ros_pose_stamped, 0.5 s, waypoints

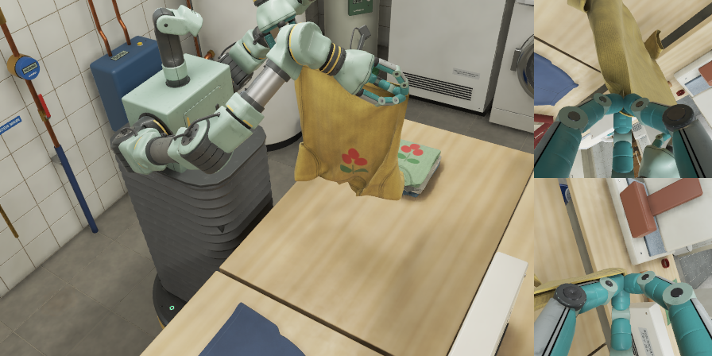R 664 11 1284, 72 45 -53, 67 -67 32, 0, tips 0 -6 147, 6 4 145, -7 1 148. L 401 31 1287, 53 -11 -84, 22 98 1, 1, tips 0 9 148, 7 -4 148, -7 -4 148. Base. Camera 1012 -897 1900, -47 59 -65, 83 56 -9
right_pose: {position: {x: 0.6643, y: 0.0106, z: 1.2841}, orientation: {x: -0.778, y: -0.401, z: -0.482, w: 0.042}}
right_gripper: {position: 0.0000}
right_thumb: {thumb_x: 0.0000, thumb_y: -0.0058, thumb_z: 0.1471}
right_index: {index_x: 0.0061, index_y: 0.0041, index_z: 0.1452}
right_middle: {middle_x: -0.0070, middle_y: 0.0014, middle_z: 0.1475}
left_pose: {position: {x: 0.4010, y: 0.0312, z: 1.2868}, orientation: {x: 0.105, y: 0.953, z: -0.026, w: 0.283}}
left_gripper: {position: 0.0005}
left_thumb: {thumb_x: 0.0000, thumb_y: 0.0086, thumb_z: 0.1478}
left_index: {index_x: 0.0066, index_y: -0.0038, index_z: 0.1483}
left_middle: {middle_x: -0.0072, middle_y: -0.0045, middle_z: 0.1478}
base: {forward: 0.0000, left: 0.0000, turn_left: 0.000}

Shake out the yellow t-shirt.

right_pose: {position: {x: 0.6598, y: 0.0334, z: 1.2927}, orientation: {x: -0.778, y: -0.404, z: -0.481, w: 0.038}}
right_gripper: {position: 0.0347}
right_thumb: {thumb_x: 0.0000, thumb_y: 0.0206, thumb_z: 0.1288}
right_index: {index_x: -0.0227, index_y: -0.0130, index_z: 0.1206}
right_middle: {middle_x: 0.0253, middle_y: -0.0147, middle_z: 0.1186}
left_pose: {position: {x: 0.4004, y: 0.0548, z: 1.2991}, orientation: {x: 0.104, y: 0.952, z: -0.032, w: 0.285}}
left_gripper: {position: 0.0392}
left_thumb: {thumb_x: 0.0000, thumb_y: -0.0204, thumb_z: 0.1281}
left_index: {index_x: -0.0277, index_y: 0.0158, index_z: 0.1168}
left_middle: {middle_x: 0.0268, middle_y: 0.0156, middle_z: 0.1174}
base: {forward: -0.0003, left: 0.0007, turn_left: 0.000}
